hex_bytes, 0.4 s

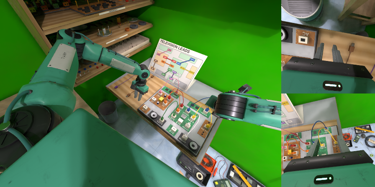R 370 454 292, 44 77 47, 73 0 -68, 55. L -23 627 487, -17 97 -19, -73 0 68, 27. Base. Head 32 50. Camera 703, 0 77 64, 100 0 0

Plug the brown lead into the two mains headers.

80080080080080080080A745C5885380EDC0816C24800800800800800
